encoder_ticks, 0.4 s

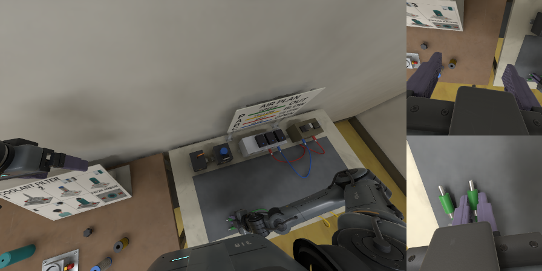R joints 28 55 -124 124 9 -46 10, 33 -137 16, -1 34 -94, 100 2 0, 14. L joints -2 129 20 133 -71 38 147, 331 348 490, 0 0 -100, 0 -100 0, 94. Torso joints 603. Base. Head -11 69. Camera 215 -11 857, 36 -7 -93, -19 -98 0
2365,2669,639,3464,2154,1525,2158,14,2029,3519,2271,3560,1245,2486,3725,94,603,0,0,2048,1925,2830

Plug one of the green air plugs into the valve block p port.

2377,2762,654,3570,2171,1492,2177,0,2029,3519,2271,3560,1246,2486,3725,94,603,0,0,2048,1925,2830
